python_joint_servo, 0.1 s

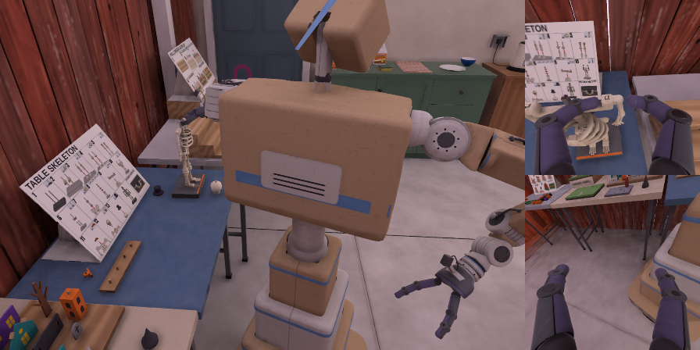R joints -20 83 -51 118 -58 15 73, -112 -325 152, -65 56 -51, 74 62 -26, 126, tips 0 -74 146, 0 74 147. L joints 77 -11 88 82 37 24 34, 344 679 306, -27 84 -48, 95 32 2, 35, tips 0 27 130, 0 -25 130. Torso joints 536. Base. Camera -763 -207 881, 77 36 -53, 42 -91 -1
right.servo_j([-0.341, 1.451, -0.889, 2.062, -1.013, 0.269, 1.265])
right.gripper.move(0.126)
right.move_thumb(0.000, -0.074, 0.146)
right.move_index(0.000, 0.074, 0.147)
left.servo_j([1.343, -0.195, 1.542, 1.430, 0.649, 0.425, 0.586])
left.gripper.move(0.035)
left.move_thumb(0.000, 0.027, 0.130)
left.move_index(0.000, -0.025, 0.130)
torso.move(0.536)
base.move(0.000, 0.000, 0.000)

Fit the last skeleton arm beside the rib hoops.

left.servo_j([1.350, -0.197, 1.534, 1.441, 0.655, 0.421, 0.574])
left.gripper.move(0.036)
left.move_index(0.000, -0.026, 0.130)
